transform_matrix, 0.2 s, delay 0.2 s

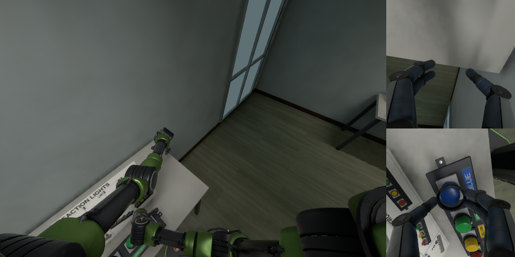R 254 240 93, 0 0 -100, -87 -50 0, 49, tips 0 -33 145, 12 34 146, -12 33 146. L 696 182 133, 0 0 -100, 65 76 0, 58, tips 0 38 145, 12 -37 147, -12 -37 146. Base. Camera 112 -2 1024, 66 -4 -75, -6 -100 0
right matrix: 0.497 -0.868 0.001 0.254 -0.868 -0.497 -0.004 0.240 0.004 0.001 -1.000 0.093; gripper: 0.049; thumb: 0.000 -0.033 0.145; index: 0.012 0.034 0.146; middle: -0.012 0.033 0.146
left matrix: -0.763 0.646 0.003 0.696 0.646 0.763 -0.003 0.182 -0.005 0.000 -1.000 0.133; gripper: 0.058; thumb: 0.000 0.038 0.145; index: 0.012 -0.037 0.147; middle: -0.012 -0.037 0.146
base: 0.000 0.000 0.000

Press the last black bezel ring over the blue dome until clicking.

right matrix: 0.508 -0.862 0.003 0.251 -0.862 -0.508 0.001 0.244 0.000 -0.003 -1.000 0.092; gripper: 0.034; thumb: 0.000 -0.012 0.139; index: 0.012 0.014 0.142; middle: -0.012 0.015 0.142
left matrix: -0.763 0.646 0.003 0.696 0.646 0.763 -0.003 0.181 -0.004 0.000 -1.000 0.133
